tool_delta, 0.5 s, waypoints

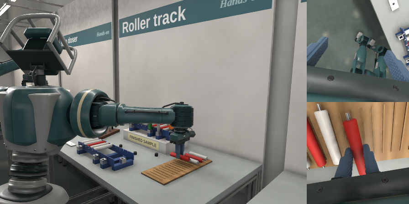R 137 417 1089, 0 100 0, -67 0 -74, 21. L -679 130 1277, 1 100 0, 100 -1 0, 110. Base. Camera 468, 0 13 99, 100 -1 0

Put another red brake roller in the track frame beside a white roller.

R362581465500500432479 L500500500 B500500500
